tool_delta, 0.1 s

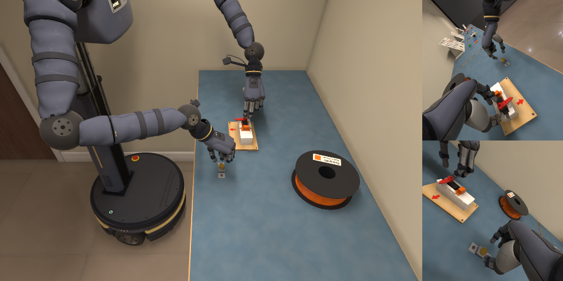R 42 666 604, 0 100 -1, 100 0 4, 17, tips 15 24 124, 15 69 125, 6 44 74, -10 40 66, -22 39 60. L 146 633 824, 0 100 0, 2 0 100, 26, tips 15 -26 125, 24 -67 126, 7 -68 125, -10 -40 66, -22 -39 59. Base. Camera 729, 1 69 72, 100 -1 0

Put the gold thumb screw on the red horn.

R500500510500500500501t500500500i500500500m500500499r500500499l500500500 L484529492500500500499t500501500i500500500m500500500r500500500l500500500 B500500500
